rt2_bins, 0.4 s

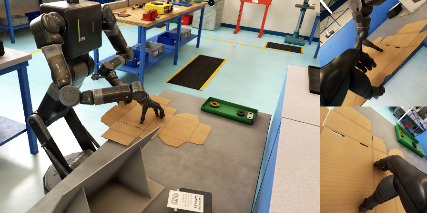R 455 -8 15, 2 2 -100, 39 92 2, 96, tips 15 -13 123, 21 105 125, 2 110 125, -13 107 122, -28 104 102. L 272 21 48, 39 -15 -91, -85 32 -42, 52, tips 17 -10 125, 21 -77 126, 4 -77 125, -12 -78 122, -28 -80 109. Base. Camera 983 -1222 776, -33 83 -46, 91 40 8

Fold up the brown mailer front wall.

0 128 128 128 128 128 128 16 128 128 128 128 128 128 129 126 128 128 128 128 128 128 128 170 138 150 127 128 128 165 126 124 127 128 128 128 128 128 128 128 128 128 128 128 128 128 128 128
